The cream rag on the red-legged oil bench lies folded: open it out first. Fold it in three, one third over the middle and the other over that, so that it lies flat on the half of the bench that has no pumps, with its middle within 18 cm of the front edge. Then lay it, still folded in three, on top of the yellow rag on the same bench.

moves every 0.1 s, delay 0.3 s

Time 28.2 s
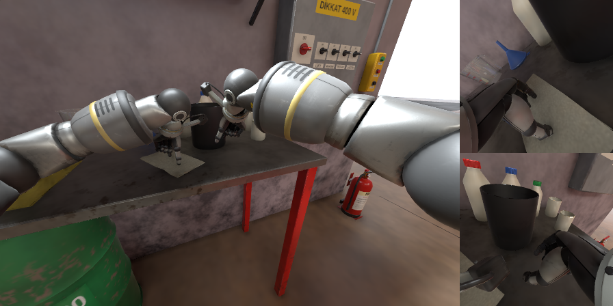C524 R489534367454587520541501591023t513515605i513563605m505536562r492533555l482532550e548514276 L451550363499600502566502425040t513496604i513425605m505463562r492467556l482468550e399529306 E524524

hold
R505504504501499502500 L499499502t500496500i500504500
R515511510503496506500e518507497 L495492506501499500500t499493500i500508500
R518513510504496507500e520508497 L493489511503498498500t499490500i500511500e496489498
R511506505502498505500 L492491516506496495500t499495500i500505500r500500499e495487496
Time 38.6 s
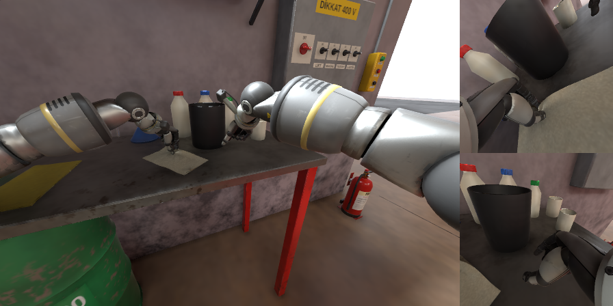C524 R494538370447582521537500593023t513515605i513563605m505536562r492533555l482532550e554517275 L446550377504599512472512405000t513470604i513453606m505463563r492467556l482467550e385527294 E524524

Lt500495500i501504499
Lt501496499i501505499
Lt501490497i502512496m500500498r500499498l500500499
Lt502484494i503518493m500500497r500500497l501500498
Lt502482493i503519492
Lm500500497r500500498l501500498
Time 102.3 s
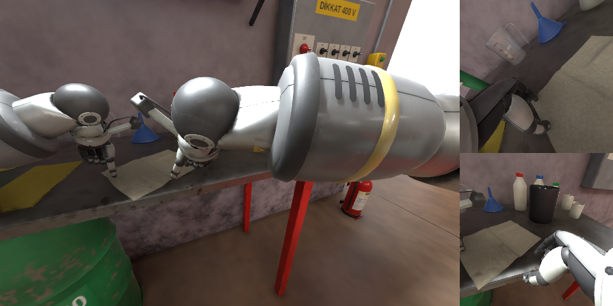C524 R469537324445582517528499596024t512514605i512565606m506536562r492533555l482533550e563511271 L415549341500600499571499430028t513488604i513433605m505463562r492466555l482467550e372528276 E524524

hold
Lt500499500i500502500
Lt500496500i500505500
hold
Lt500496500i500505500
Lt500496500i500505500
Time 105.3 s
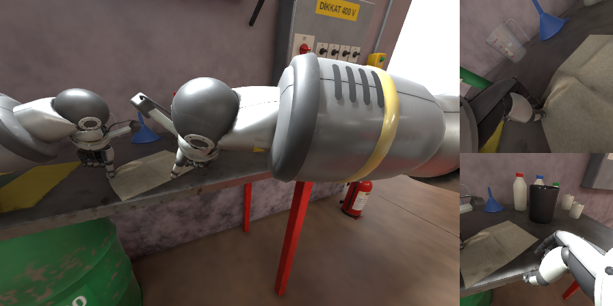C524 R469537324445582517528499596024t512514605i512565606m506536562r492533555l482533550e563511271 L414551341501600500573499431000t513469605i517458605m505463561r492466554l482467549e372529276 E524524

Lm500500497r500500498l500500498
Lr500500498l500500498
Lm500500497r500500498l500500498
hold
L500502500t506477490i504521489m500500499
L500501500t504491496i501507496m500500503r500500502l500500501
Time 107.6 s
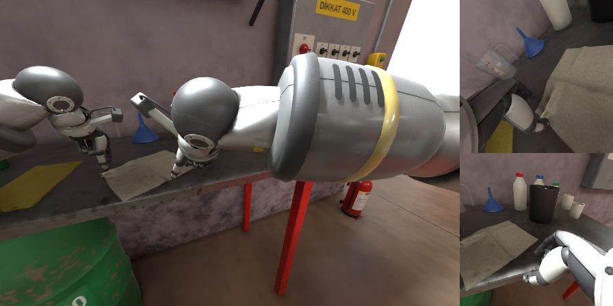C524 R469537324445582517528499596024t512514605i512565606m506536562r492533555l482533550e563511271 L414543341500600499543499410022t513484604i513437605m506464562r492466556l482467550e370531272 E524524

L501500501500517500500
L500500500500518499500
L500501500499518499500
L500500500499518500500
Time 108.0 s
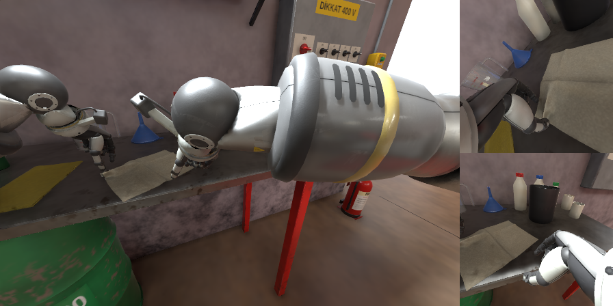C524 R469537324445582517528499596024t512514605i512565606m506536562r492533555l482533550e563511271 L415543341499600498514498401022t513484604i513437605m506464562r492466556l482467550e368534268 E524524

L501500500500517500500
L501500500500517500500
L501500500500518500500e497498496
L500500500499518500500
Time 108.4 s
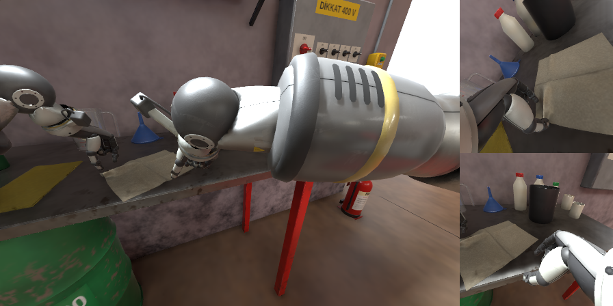C524 R469537324445582517528499596024t512514605i512565606m506536562r492533555l482533550e563511271 L415543341499600497491497400022t513484604i513437605m506464562r492466556l482467550e367536266 E524524

L500501500499518500500
L500500500500518500500
L500500500500517500500
L501500500499517500500
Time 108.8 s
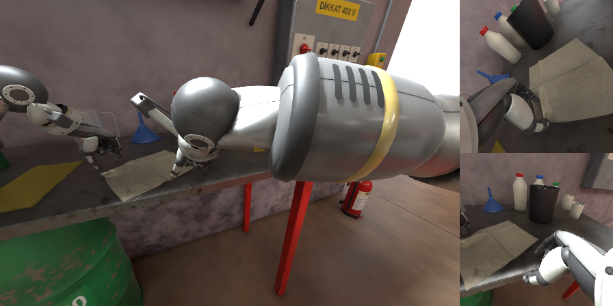C524 R469537324445582517528499596024t512514605i512565606m506536562r492533555l482533550e563511271 L415543341498600497465496406022t513484604i513437605m506464562r492466556l482467550e367536265 E524524

L501500500499518500500
L501500500500513500500
L500500500500506500500
hold
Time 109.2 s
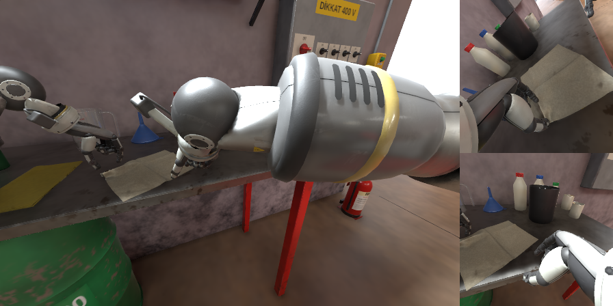C524 R469537324445582517528499596024t512514605i512565606m506536562r492533555l482533550e563511271 L415543341497600497442496419022t513484604i513437605m506464562r492466556l482467550e367536265 E524524

hold
L500501500500501500500
L498505501500505500500
L495511502499510500500
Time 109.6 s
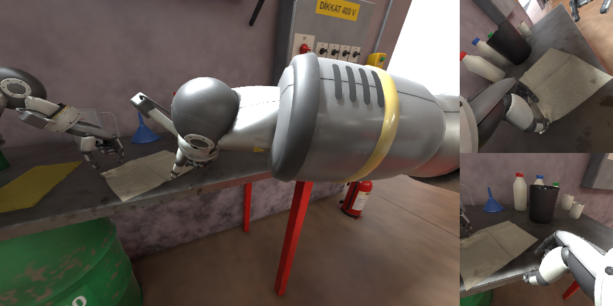C524 R469537324445582517528499596024t512514605i512565606m506536562r492533555l482533550e563511271 L415543341497600497435496424022t513484604i513437605m506464562r492466556l482467550e367535266 E524524

L494514502499512501500
L495513501499511501500
L497512500499507500500
L499512500
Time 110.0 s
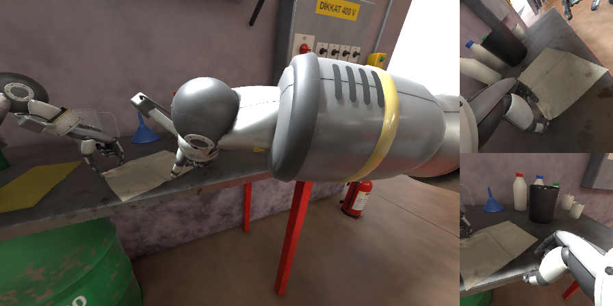C524 R469537324445582517528499596024t512514605i512565606m506536562r492533555l482533550e563511271 L414546341497600496428495431022t513484604i513437605m506464562r492466556l482467550e367536266 E524524

L500508500
hold
L500502500500500501500
hold
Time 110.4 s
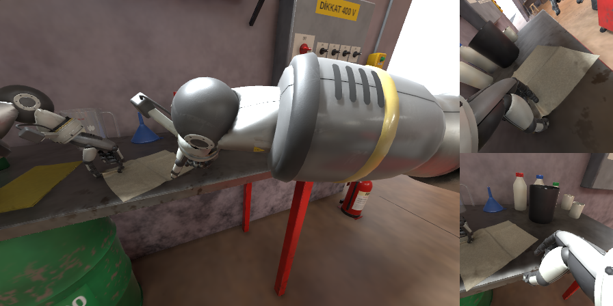C524 R469537324445582517528499596024t512514605i512565606m506536562r492533555l482533550e563511271 L413551341496600496422494437021t513484604i513438605m506464562r492466556l482467550e367536265 E524524

hold
L500502501t500498500i500500501
L500502502t500497500i500501500
L501502502t500492499i500506499m500500499r500500498l500500499
L502502502t500486497i501512497m500500497l500500498
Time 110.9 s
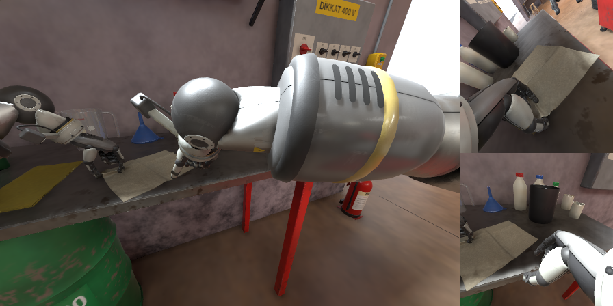C524 R469537324445582517528499596024t512514605i512565606m506536562r492533555l482533550e563511271 L413551342496600496422494437021t513484604i513438605m506464562r492466556l482467550e367536265 E524524

L502501502t501485497i502514497r500500497l501500498
L502501502t501489497m500500497l501500498
L502500502t501493499i501507499m500500497r500500498l501500498
L502500502t500495499i500505499r500500498
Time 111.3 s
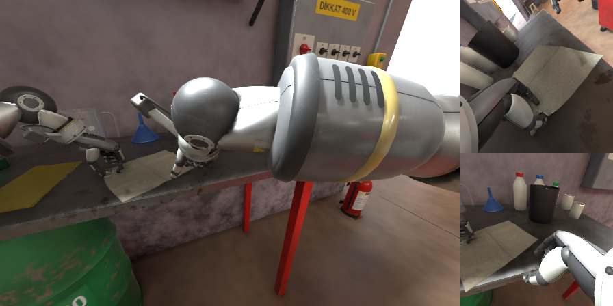C524 R469537324445582517528499596024t512514605i512565606m506536562r492533555l482533550e563511271 L414551342495600496422494437006t513474603i513447603m506464560r492466554l482467549e367536266 E524524

L502499502t500495499i500505499m500500497r500500498l500500498
L503500502t500494498i500506498r500500498l500500498
L503500502m500500497r500500498
L502500502t501493498i501507498r500500498l500499498
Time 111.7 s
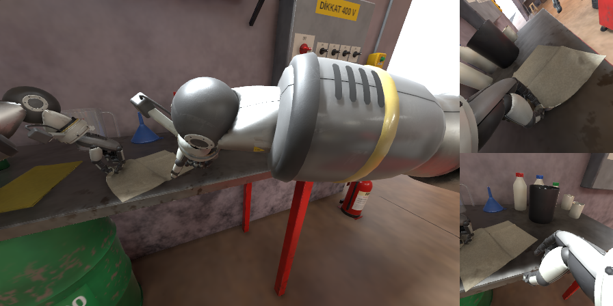C524 R469537324445582517528499596024t512514605i512565606m506536562r492533555l482533550e563511271 L414551343495600496422494437000t514467602i514454603m506464557r492466552l483467547e368535267 E524524

L502500502m500499498r500499498
L502500502t501492498
Li502508497m500499499r500499499l500499499
Lt501491497
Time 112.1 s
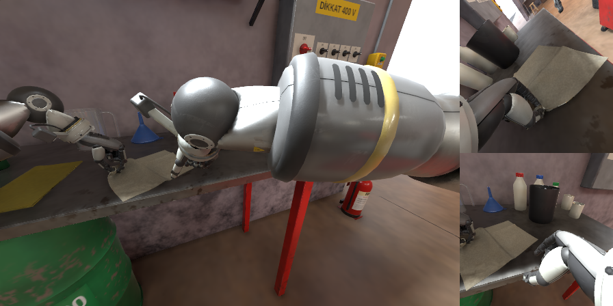C524 R469537324445582517528499596024t512514605i512565606m506536562r492533555l482533550e563511271 L416551344495600496422494437000t513467602i514454603m506464553r492466549l482466544e368535268 E524524

Lr500499499
Li501509497
hold
Lr499499499
Lt501490497i501510496
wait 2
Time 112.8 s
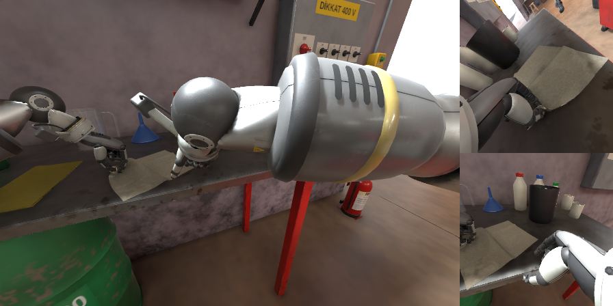C524 R469537324445582517528499596024t512514605i512565606m506536562r492533555l482533550e563511271 L416551344495600496422494437000t514467603i515454604m506463552r492465547l482465543e368535268 E524524

hold
Li501511496
Lt501490496
hold
Lt501489496
hold
hold
Li501511495
hold
Lt501488496
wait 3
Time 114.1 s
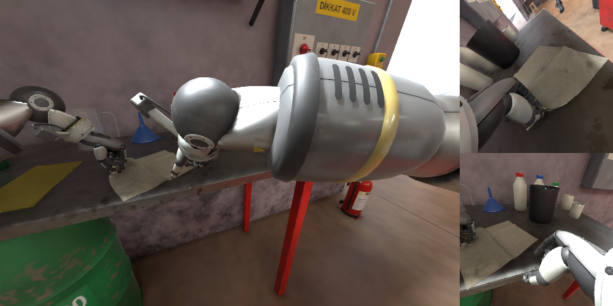C524 R469537324445582517528499596024t512514605i512565606m506536562r492533555l482533550e563511271 L416551344495600496422494437000t513467603i514454604m506463552r491464547l482465543e368535268 E524524

Li502512495
hold
hold
hold
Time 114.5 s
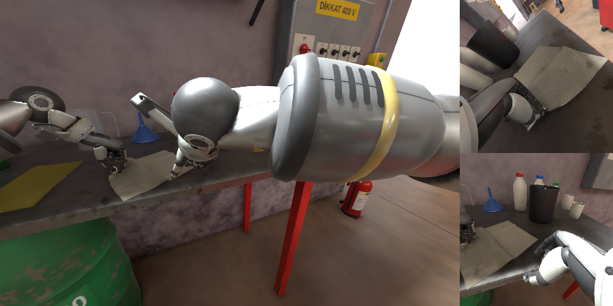C524 R469537324445582517528499596024t512514605i512565606m506536562r492533555l482533550e563511271 L416551344495600496422494437000t513466604i514454604m506463552r491464547l482465543e368535268 E524524

hold
hold
hold
hold
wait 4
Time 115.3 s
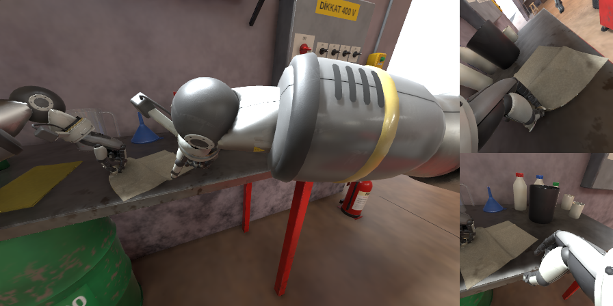C524 R469537324445582517528499596024t512514605i512565606m506536562r492533555l482533550e563511271 L416551344495600496422494437000t513466604i514454604m506463552r491464547l482465543e368535268 E524524

hold
hold
hold
hold
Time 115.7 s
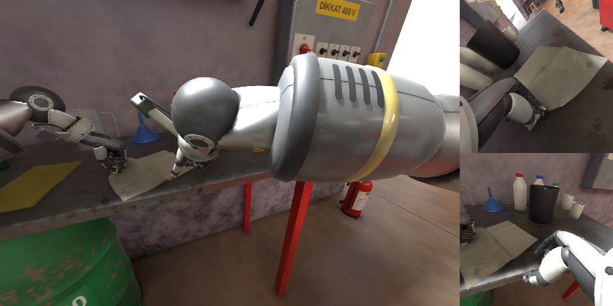C524 R469537324445582517528499596024t512514605i512565606m506536562r492533555l482533550e563511271 L416551344495600496422494437000t513466604i514454604m506463552r491464547l482465543e368535268 E524524

hold
hold
hold
hold
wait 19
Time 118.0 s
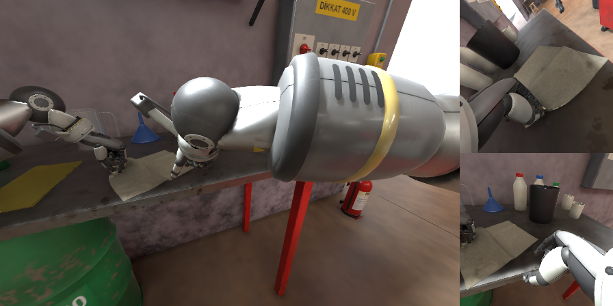C524 R469537324445582517528499596024t512514605i512565606m506536562r492533555l482533550e563511271 L416551344495600496422494437000t513466604i514454604m506463552r491464547l482465543e368535268 E524524

hold
R488499499501500500500t500499500i500502500 L500497500
R477498497503500501500 L500493501500498500500
R471498496504500500500 L499491501
R473498497504500500500 L500490501501497499500
R472498499505500500500 L500490502500496499500
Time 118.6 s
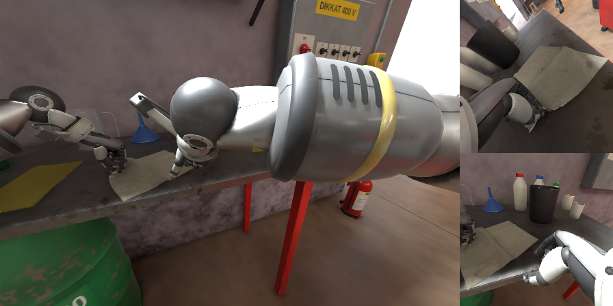C524 R467537323445582517528499596024t512514605i512565606m506536562r492533555l482533550e561510271 L416550344495600496422494437000t513466604i514454604m506463552r491464547l482465543e368534268 E524524

R472499500505500500500 L500490503500495500500
R472500501506500499500 L500489504500494500500
R472500502507500499500 L500488505500493500500
R472500502508500499500 L500488505500493500500
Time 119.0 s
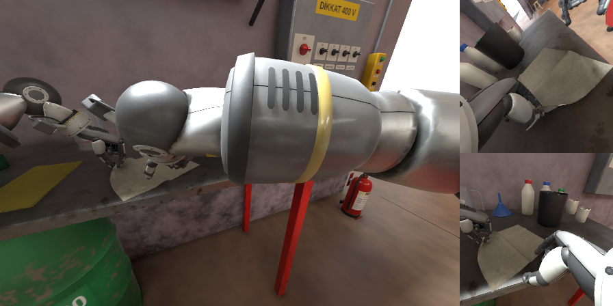C524 R456536323445581522528493596026t512513605i512566606m506536562r492533555l482533550e551509274 L416546345496600496425495434000t513466604i514454604m506463552r491464547l482465543e369534269 E524524

R474500502507500499500 L500490505500494500500
R484500502 L500494503500496500500
R494500501
hold
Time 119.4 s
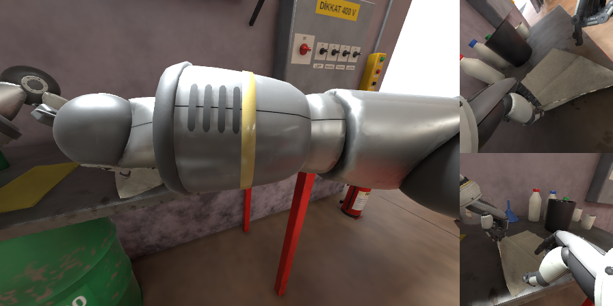C524 R443536323446579530528483595026t512513605i512566606m506536562r492533555l482533550e539508275 L416542347497600496432495427000t512466604i514454604m506463552r491464547l482465543e369532271 E524524

hold
R500500500501500500500
hold
hold
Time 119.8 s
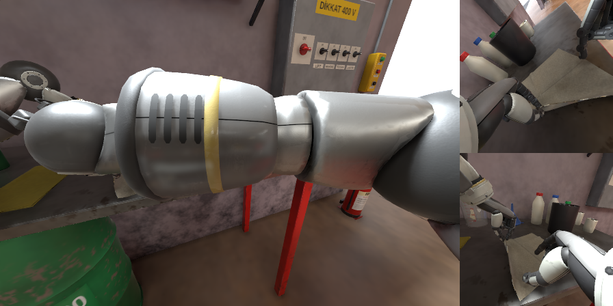C524 R439536324447578532528480594026t512513605i512566606m506536562r492533555l482533550e535508276 L416540348497600496435495424000t512466604i514454604m506463552r491464547l482465543e370531272 E524524

hold
hold
hold
hold
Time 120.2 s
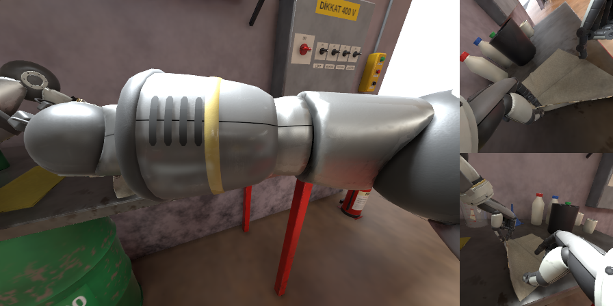C524 R439536324447578533528479594026t512513605i512566606m506536562r492533555l482533550e535508276 L416540348497600496435495424000t512466604i514454604m506463552r491464547l482465543e370531272 E524524

hold
hold
hold
hold
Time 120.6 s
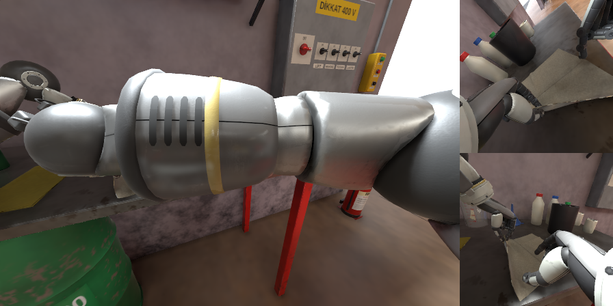C524 R439536324447578533528479594026t512513605i512566606m506536562r492533555l482533550e535508276 L416540348497600496435495424000t512466604i514454604m506463552r491464547l482465543e370531272 E524524

hold
hold
hold
hold
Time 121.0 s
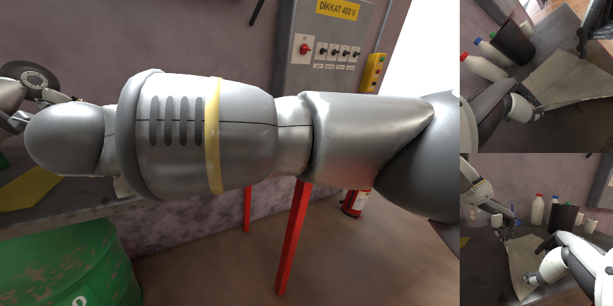C524 R439536324447578533528479594026t512513605i512566606m506536562r492533555l482533550e535508276 L416540348497600496435495424000t512466604i514454604m506463552r491464547l482465543e370531272 E524524

hold
hold
hold
hold
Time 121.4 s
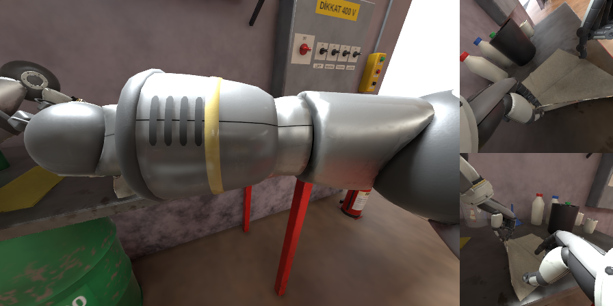C524 R439536324447578533528479594026t512513605i512566606m506536562r492533555l482533550e535508276 L416540348497600496435495424000t512466604i514454604m506463552r491464547l482465543e370531272 E524524

hold
hold
hold
hold
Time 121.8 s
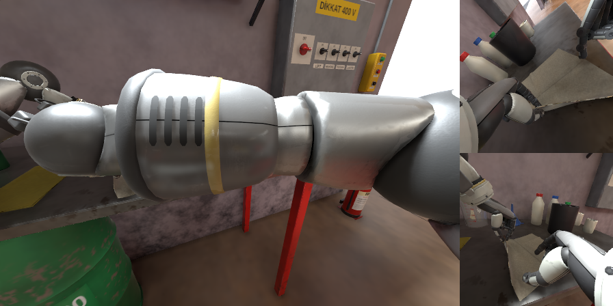C524 R439536324447578533528479594026t512513605i512566606m506536562r492533555l482533550e535508276 L416540348497600496435495424000t512466604i514454604m506463552r491464547l482465543e370531272 E524524

hold
hold
hold
hold
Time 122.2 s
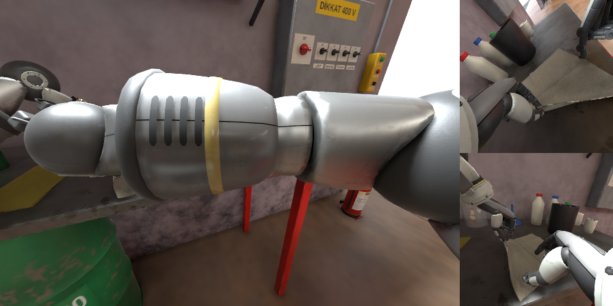C524 R439536324447578533528479594026t512513605i512566606m506536562r492533555l482533550e535508276 L416540348497600496435495424000t512466604i514454604m506463552r491464547l482465543e370531272 E524524

hold
hold
hold
hold
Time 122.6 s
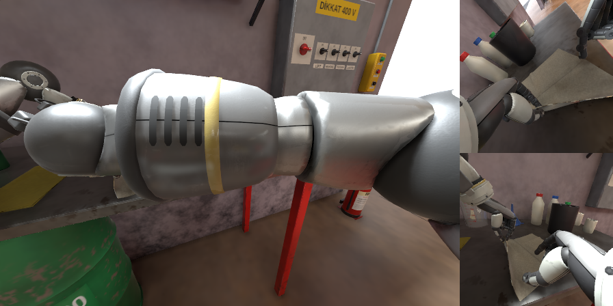C524 R439536324447578533528479594026t512513605i512566606m506536562r492533555l482533550e535508276 L416540348497600496435495424000t512466604i514454604m506463552r491464547l482465543e370531272 E524524

hold
hold
hold
hold
